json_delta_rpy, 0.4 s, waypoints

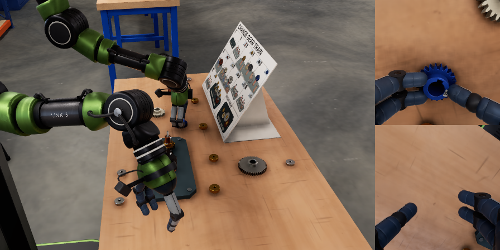R 456 -395 130, 0 0 -100, -59 80 0, 52, tips 0 -35 145, 12 34 147, -12 34 147. L 543 155 9, 0 0 -100, 33 94 0, 21, tips 0 19 128, 12 -20 130, -12 -18 130. Base. Camera 470 -949 698, 7 84 -53, 99 -10 -2

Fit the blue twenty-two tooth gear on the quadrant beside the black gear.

{"right": {"position": {"x": 0.3, "y": 0.6, "z": 0.1}, "rotation": {"roll": 0.1, "pitch": -0.3, "yaw": 0.7}, "grip": 0.42, "thumb": {"thumb_x": 0.0, "thumb_y": 0.2, "thumb_z": 0.0}, "index": {"index_x": 0.0, "index_y": 0.4, "index_z": 0.0}, "middle": {"middle_x": 0.0, "middle_y": 0.3, "middle_z": 0.1}}, "left": {"position": {"x": -0.2, "y": -0.6, "z": 9.2}, "rotation": {"roll": 0.1, "pitch": 0.0, "yaw": -0.6}, "grip": 0.05, "thumb": {"thumb_x": 0.0, "thumb_y": -3.0, "thumb_z": -0.9}, "index": {"index_x": 0.0, "index_y": 4.1, "index_z": -1.9}, "middle": {"middle_x": 0.0, "middle_y": 5.0, "middle_z": -2.4}}, "base": {"forward": -0.1, "left": 0.1, "turn_left": 0.0}}
